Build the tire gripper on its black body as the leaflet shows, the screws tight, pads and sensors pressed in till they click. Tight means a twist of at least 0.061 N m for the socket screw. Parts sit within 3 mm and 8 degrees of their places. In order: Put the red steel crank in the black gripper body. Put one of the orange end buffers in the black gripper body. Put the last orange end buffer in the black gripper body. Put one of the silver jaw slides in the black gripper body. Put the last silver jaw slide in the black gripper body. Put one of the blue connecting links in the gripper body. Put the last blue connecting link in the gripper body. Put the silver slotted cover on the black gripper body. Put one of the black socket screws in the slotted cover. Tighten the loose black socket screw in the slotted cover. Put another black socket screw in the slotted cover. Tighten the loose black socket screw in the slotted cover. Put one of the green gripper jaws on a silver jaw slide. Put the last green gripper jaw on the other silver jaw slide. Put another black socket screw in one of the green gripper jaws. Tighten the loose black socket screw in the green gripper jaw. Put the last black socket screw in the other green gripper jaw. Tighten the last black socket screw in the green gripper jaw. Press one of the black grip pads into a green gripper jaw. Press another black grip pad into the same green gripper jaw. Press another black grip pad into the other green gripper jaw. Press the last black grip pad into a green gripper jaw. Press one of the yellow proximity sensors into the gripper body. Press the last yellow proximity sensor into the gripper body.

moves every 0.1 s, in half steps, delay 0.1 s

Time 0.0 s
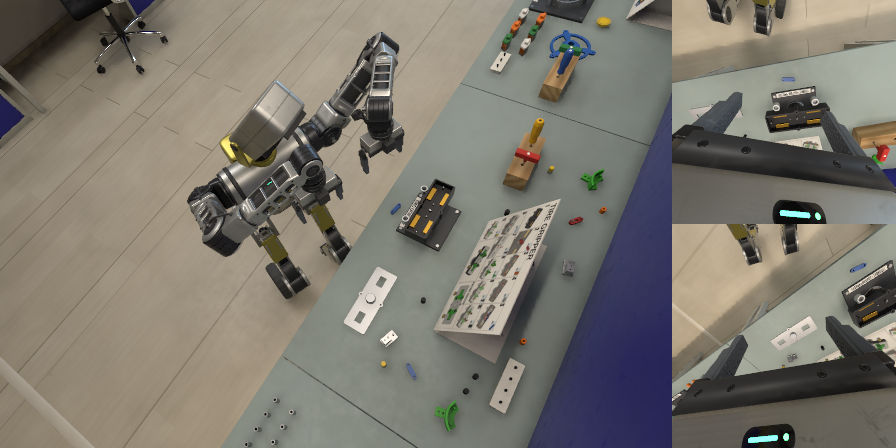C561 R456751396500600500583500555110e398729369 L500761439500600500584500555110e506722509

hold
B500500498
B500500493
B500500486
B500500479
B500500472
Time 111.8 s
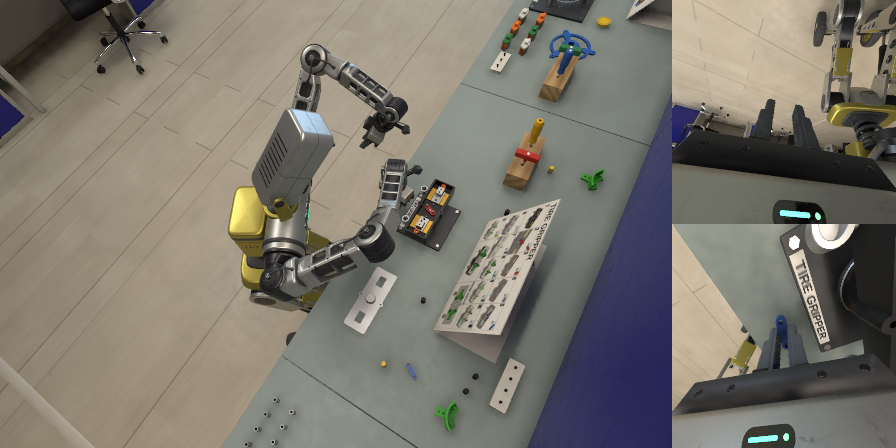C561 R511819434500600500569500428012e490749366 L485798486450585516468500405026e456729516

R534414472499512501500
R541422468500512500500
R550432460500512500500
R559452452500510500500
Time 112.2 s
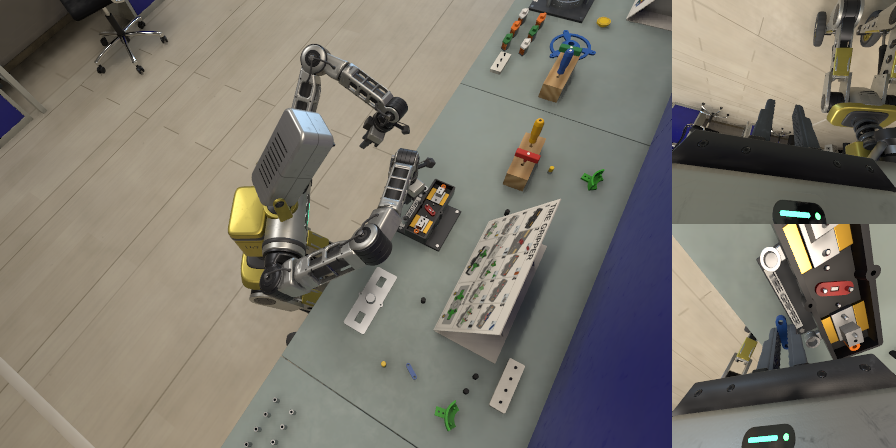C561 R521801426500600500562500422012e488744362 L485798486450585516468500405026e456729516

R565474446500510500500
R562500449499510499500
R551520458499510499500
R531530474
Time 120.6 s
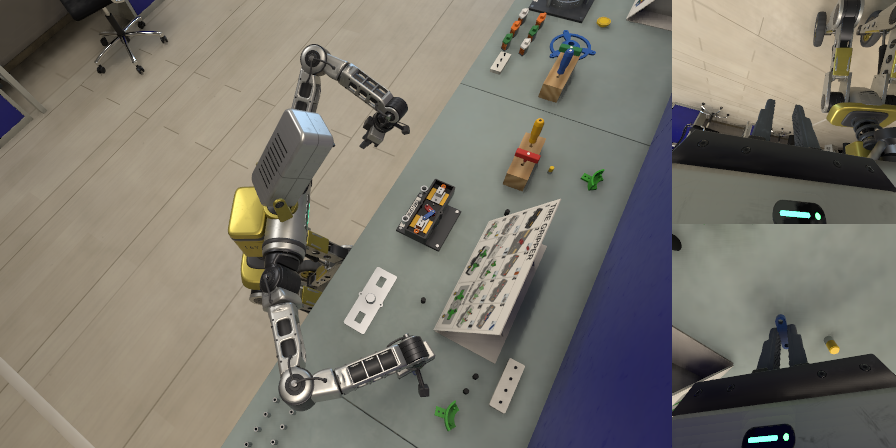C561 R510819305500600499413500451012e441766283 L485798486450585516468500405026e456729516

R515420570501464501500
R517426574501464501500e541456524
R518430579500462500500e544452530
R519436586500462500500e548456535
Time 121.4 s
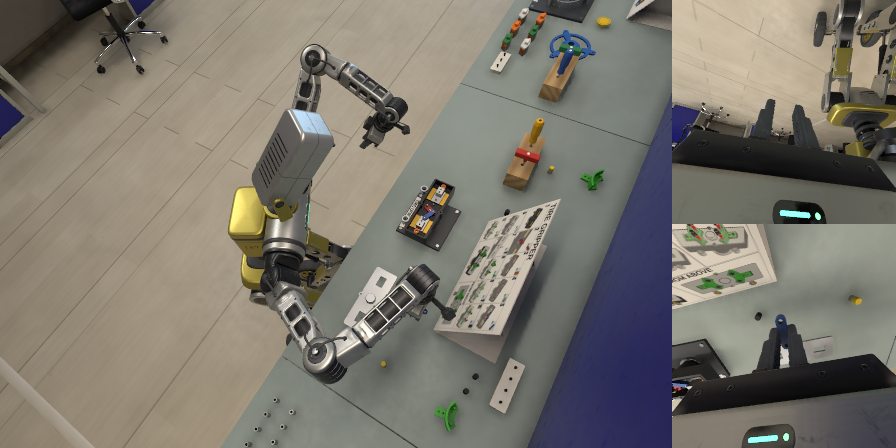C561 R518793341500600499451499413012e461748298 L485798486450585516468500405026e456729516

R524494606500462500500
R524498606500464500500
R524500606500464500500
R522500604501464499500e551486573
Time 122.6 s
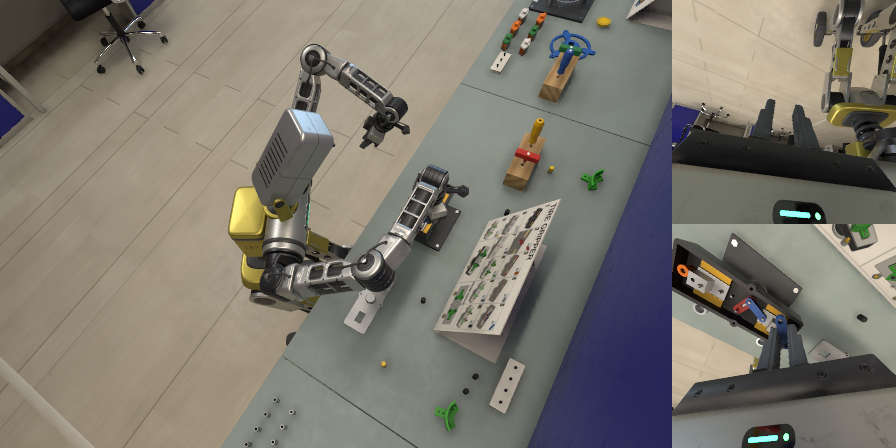C561 R533793409500600500531500405012e490746352 L485798486450585516468500405026e456729516

R523518599500464500500
R518536579501466499500
R513552550501472499500
R510550523500484497500
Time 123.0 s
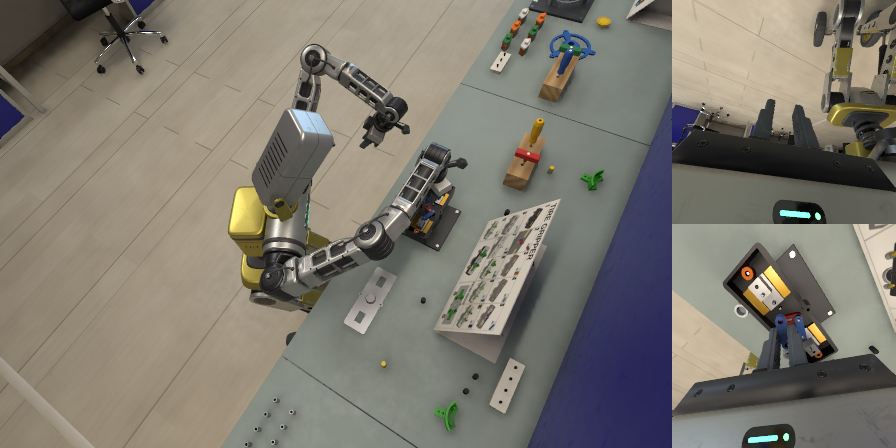C561 R537800426499600500554500416012e491753371 L485798486450585516468500405026e456729516

R504538507
R500518500500498500500
hold
R500500500
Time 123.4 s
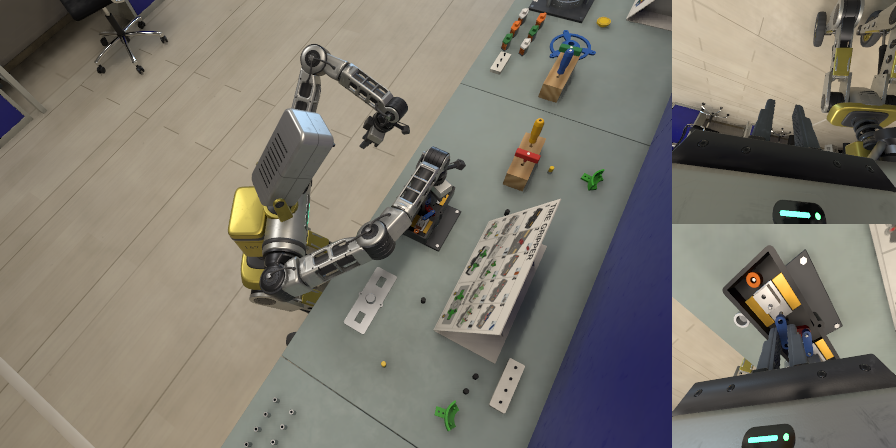C561 R537805427500600500556500417012e492756372 L485798486450585516468500405026e456729516

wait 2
R501502499
R501504499
R501504499
R500504500
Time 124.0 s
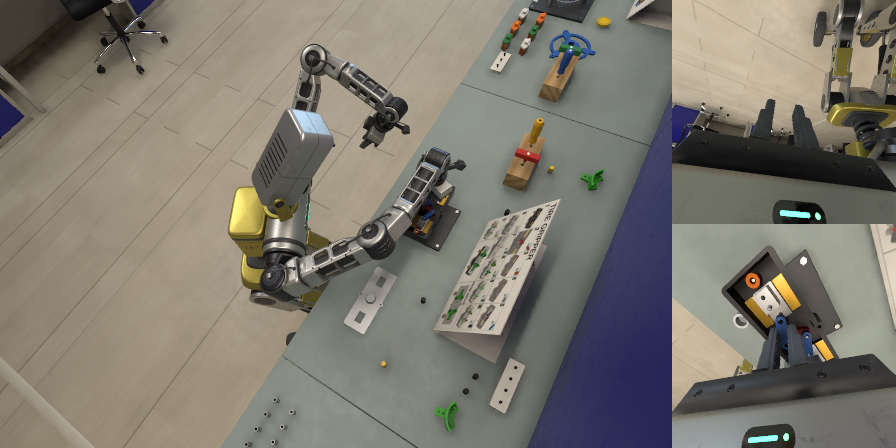C561 R538806427500600500556500417012e492756372 L485798486450585516468500405026e456729516

R500506500
R500510500
R500510500
R500508500
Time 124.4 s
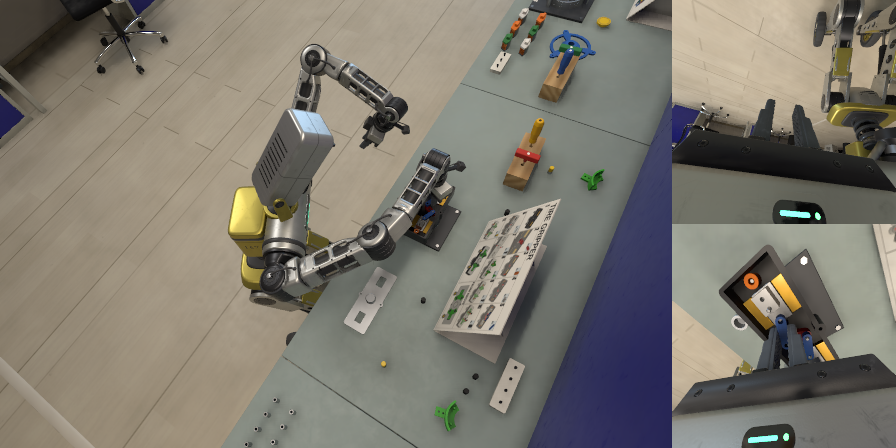C561 R537808427500600500556500417012e492757371 L485798486450585516468500405026e456729516

hold
hold
R500500500
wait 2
R500506500
R500512500
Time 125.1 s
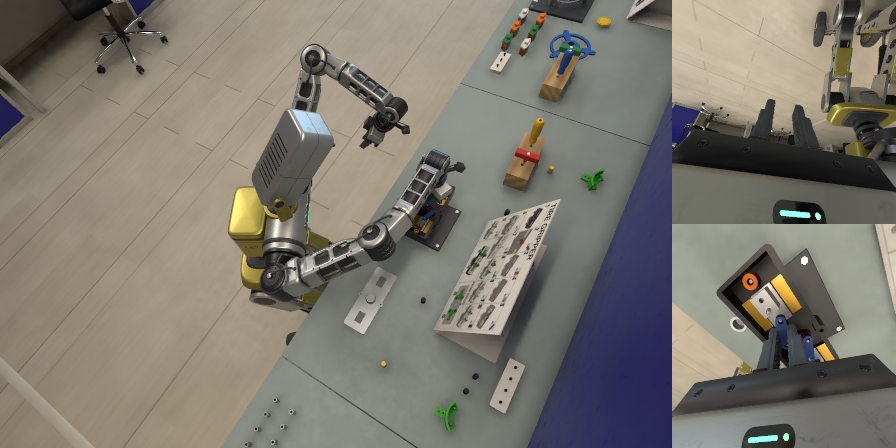C561 R538809427500600500556500417012e492757371 L485798486450585516468500405026e456729516

R500512500
hold
R500504500
hold
R500504500500500500515
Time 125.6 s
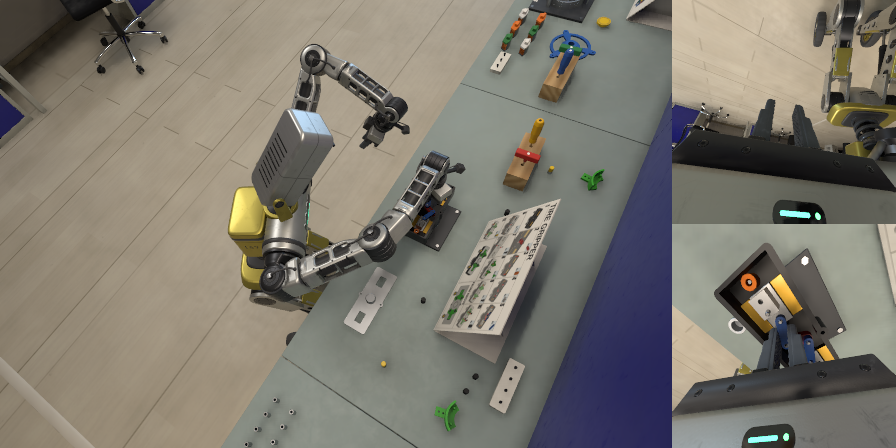C561 R538809427500600500556500417012e492758371 L485798486450585516468500405026e456729516

R500504500500500500506
hold
hold
hold
hold
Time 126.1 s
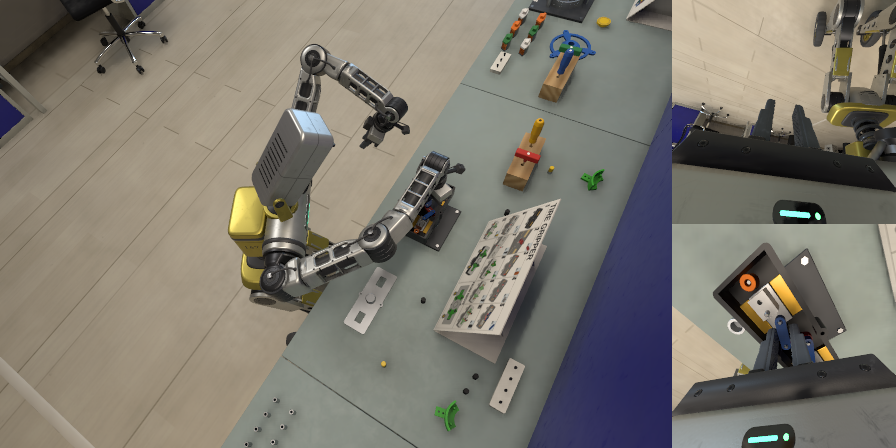C561 R538810427500600500556500417017e493758370 L485798486450585516468500405026e456729516

R500478500
R496454496500496500536
R476450471500480500500
R457464442501460499500
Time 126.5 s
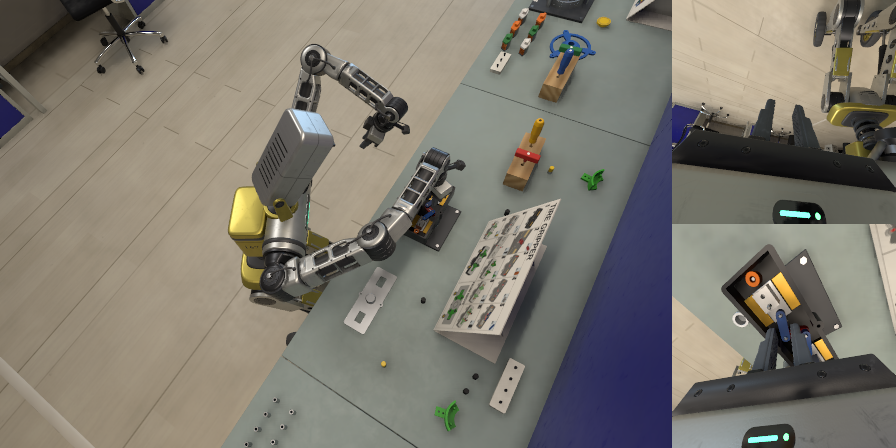C561 R535803425500600500561500421051e492754367 L485798486450585516468499405026e456729516

R445478423503448497500
R438490418501442499500
R437496417503440500500e485490386
R437500417503438500500e479498392
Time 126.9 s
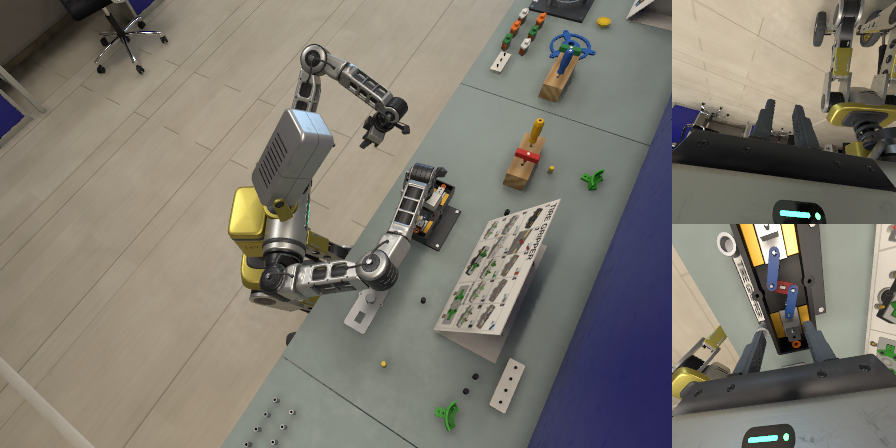C561 R523800408502600502587499452053e490750342 L485798486450585516468499405026e456729516

R437500417503438500500e473504397
R437500417501440501500
R437500417501440501500
R436504418504438502500
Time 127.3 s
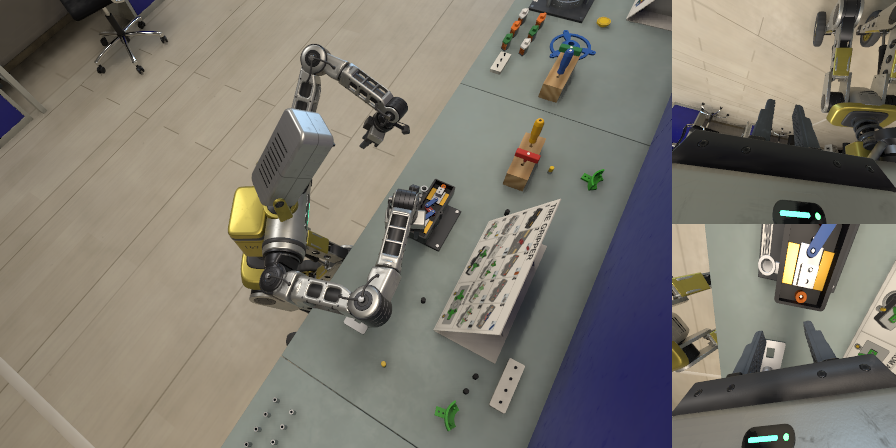C561 R510800390501600505600499494053e484751321 L485798486450585516468499405026e456729516

R436510418503438503500
R437516417503440503500
R440526420503440503500
R440538422503438503500
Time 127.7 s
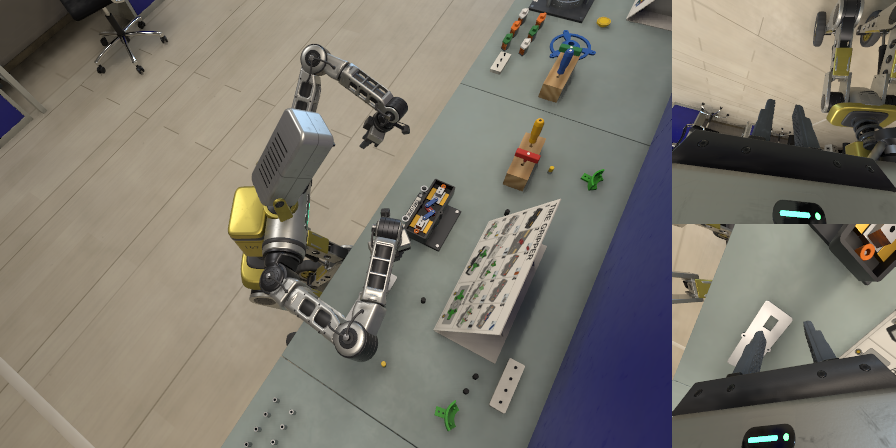C561 R497803373498600507593499538053e473759302 L485798486450585516468499405026e456729516

R445552428500438503500e439540437
R450564437500440503500e441538448
R458566446501446504500
R465558456503454503500
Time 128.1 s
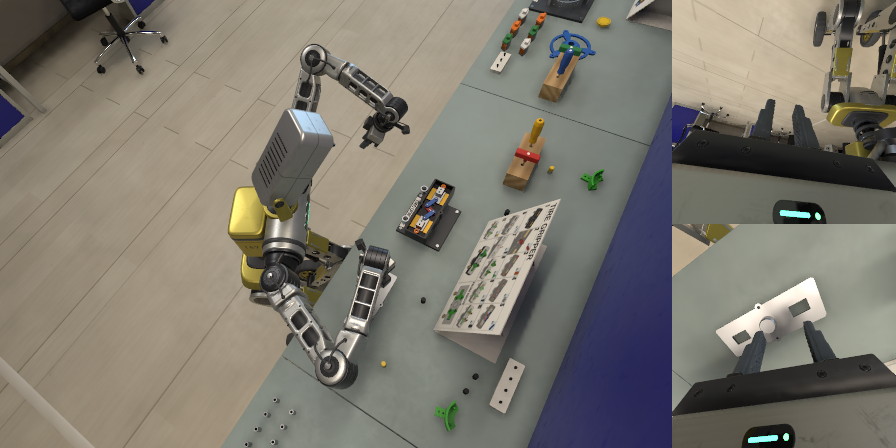C561 R486815359493600506568500574053e460768291 L485798486450585516468499405026e456729516

R479544471501468501500
R488532484499482501500
R495516494
R499506499
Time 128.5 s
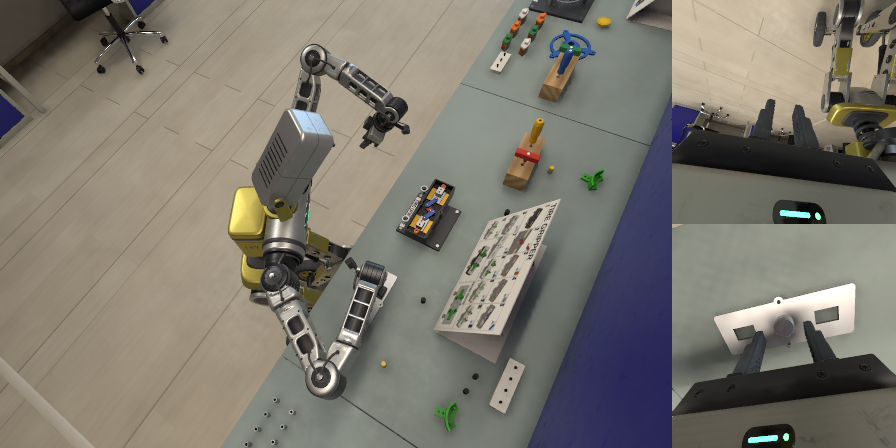C561 R482823355491599505555501584053e455772288 L485798486450585516468500405026e456729516

R500500500500500500500
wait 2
R503518500
R503536500501500499500
R501534501
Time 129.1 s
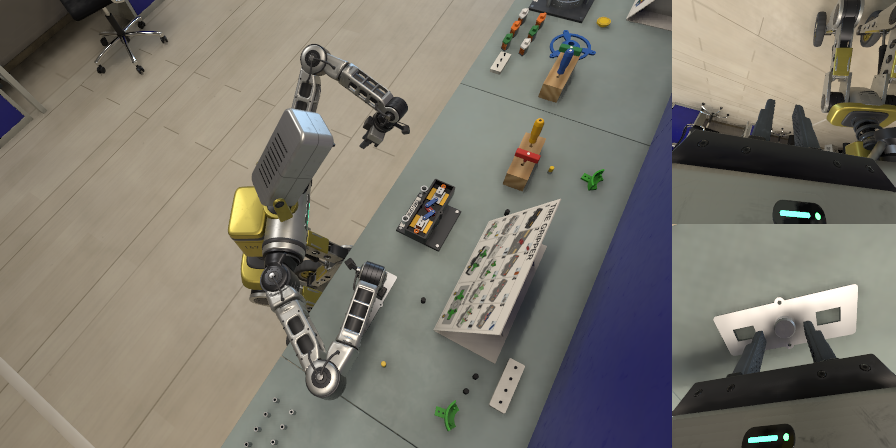C561 R483825355491599505555501584053e455773287 L485798486450585516468500405026e456729516

R500520500
R500510500
hold
hold
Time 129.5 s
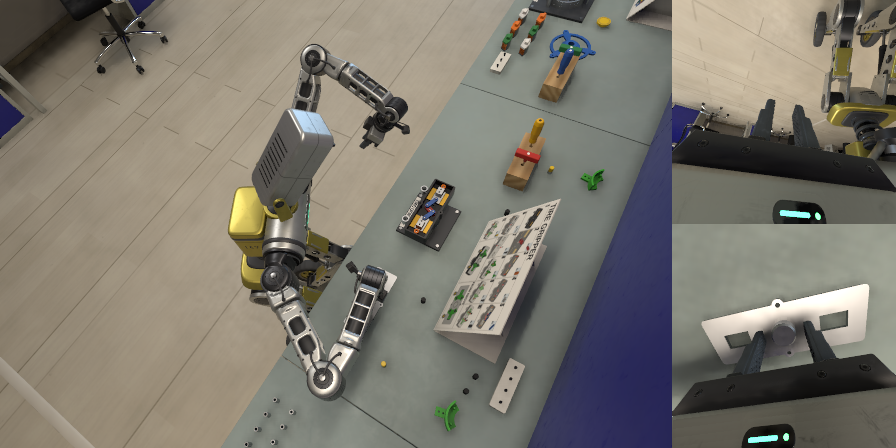C561 R483829355492599506555500584053e455775287 L485798486450585516468500405026e456729516

R500498500500500500460
R500500500500500500460
R500500500500500500460
R500500500500500500490
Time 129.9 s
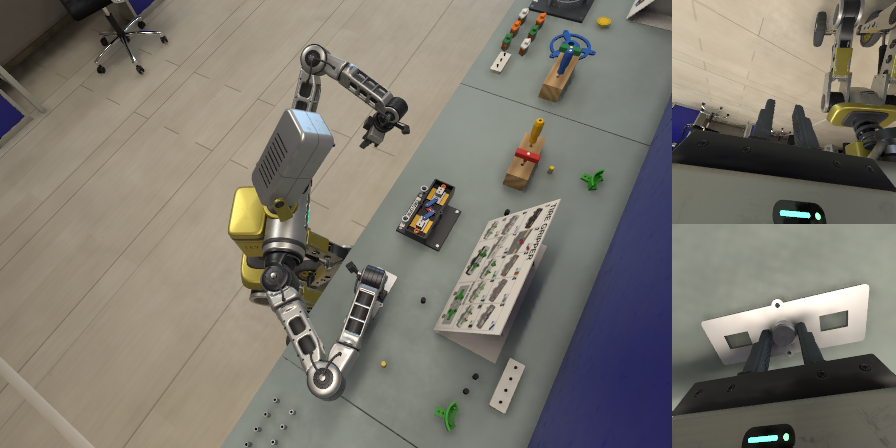C561 R483829355492599506555500584031e455774287 L485798486450585516468500405026e456729516

R500500500500500500490
R500500500500500500490
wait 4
R500484500
R503466503
R516442518
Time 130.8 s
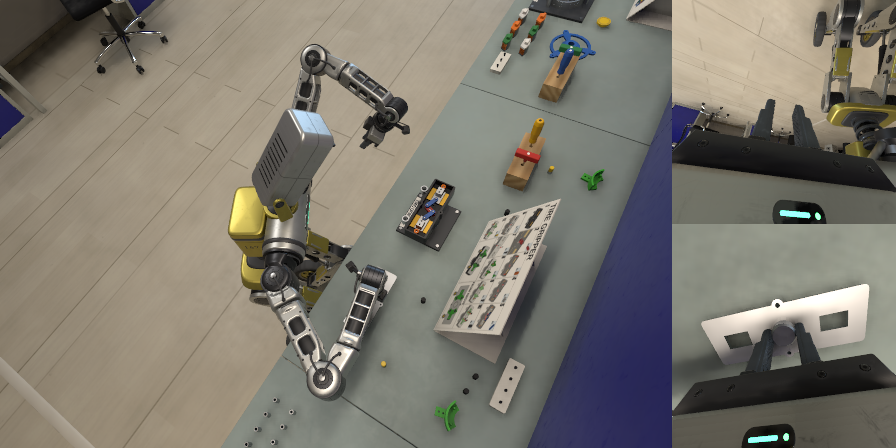C561 R483826355492599506555500584031e455773287 L485798486450585516468500405026e456729516

R528422534
R538416547e559454544
R542420554e560450551
R546428559
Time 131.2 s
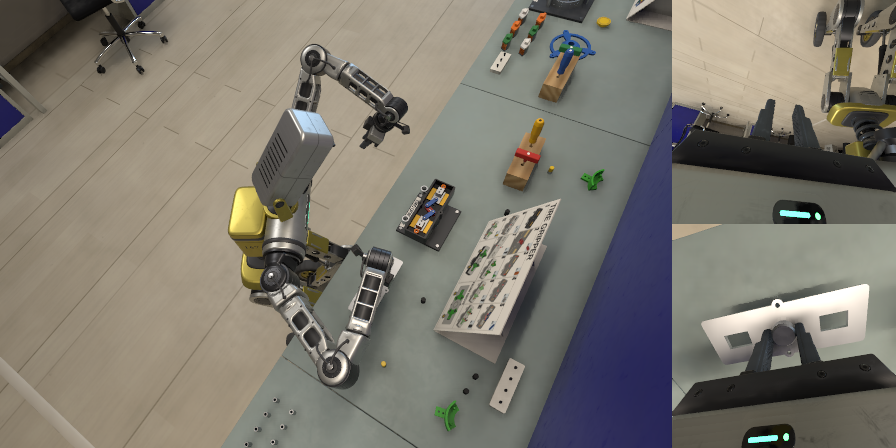C561 R490809364491599506555500584031e467765296 L485798486450585516468500405026e456729516

R550432560
R554440565
R556448570
R558460575
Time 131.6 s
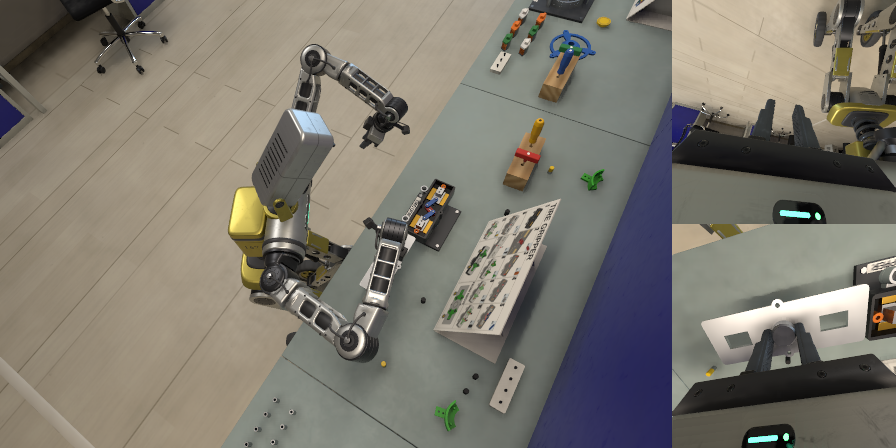C561 R502796378491599505555500584031e479757310 L485798486450585516468500405026e456729516

R560472578
R563484578500502500500e540480585
R565492579
R566496581
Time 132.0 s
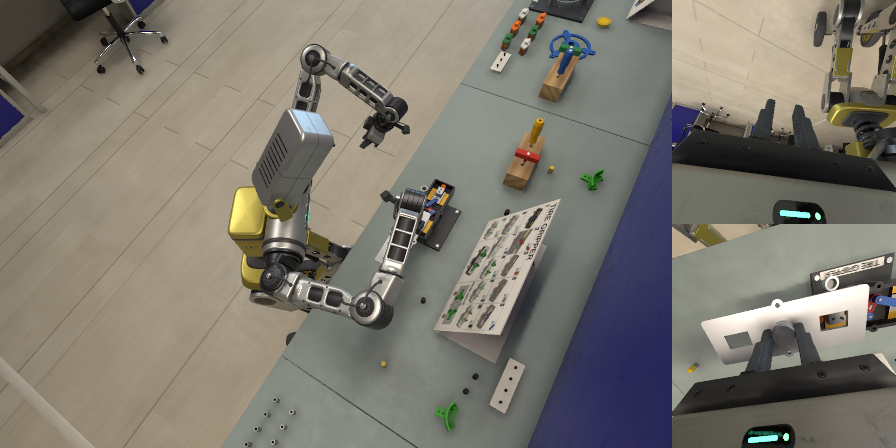C561 R515792395490599505555501583031e488753329 L485798486450585516468500405026e456729516

R567500579
R567502579
R563506578
R556516570
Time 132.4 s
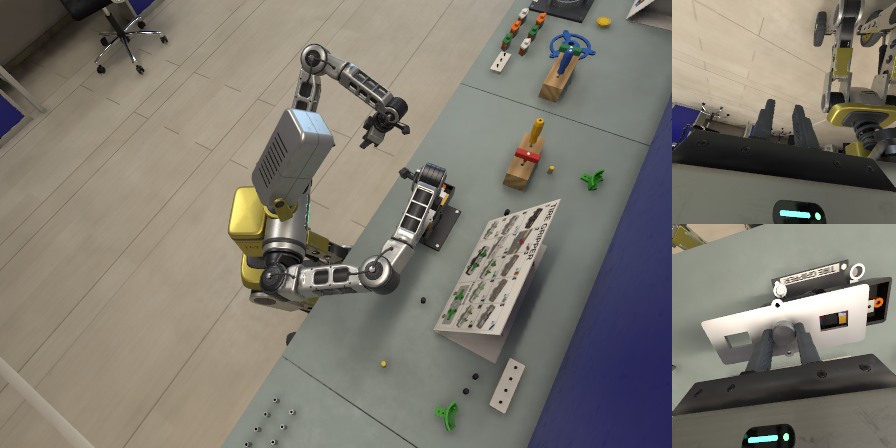C561 R529792412490599506555501583031e493754352 L485798486450585516468500405026e456729516

R549524556
R532526535
R518524516
R508516503
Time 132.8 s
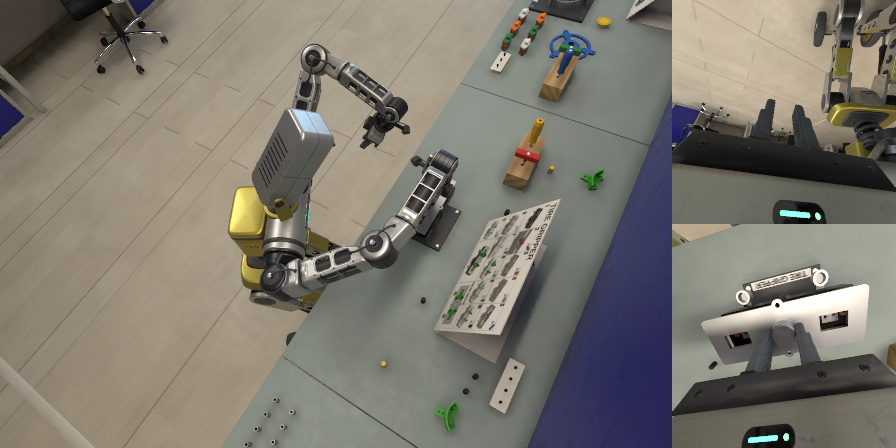C561 R536797421491599505555500583031e493757365 L485798486450585516468500405026e456729516

hold
hold
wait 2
R499502499
R497504500
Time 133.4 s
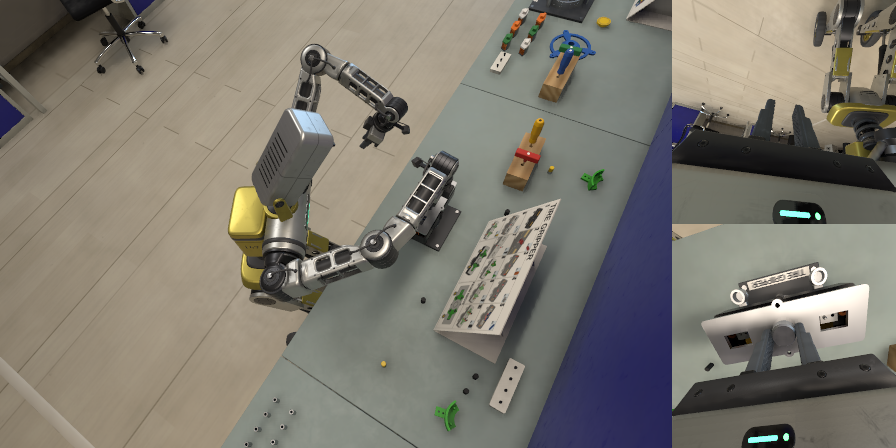C561 R536798421491599506555500583031e493757365 L485798486450585516468500405026e456729516

R500506500
R500506500
R500510500
R500514500
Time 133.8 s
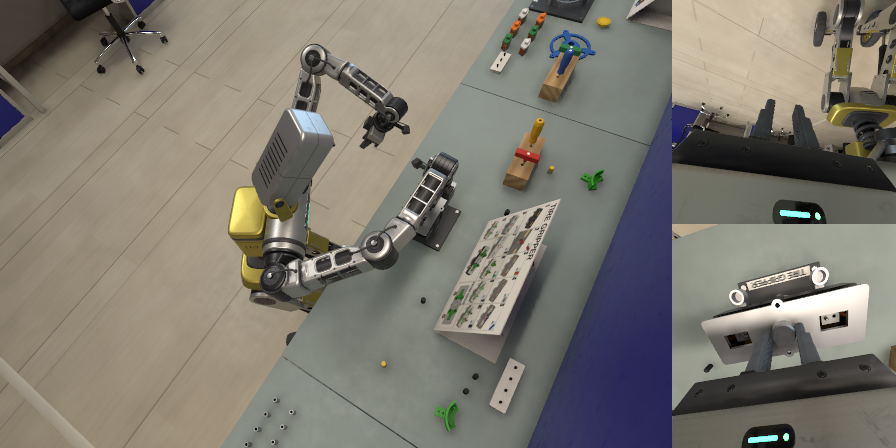C561 R536800421491599506555500583031e494758364 L485798486450585516468500405026e456729516

R500516500
R500514500
R500508500
hold
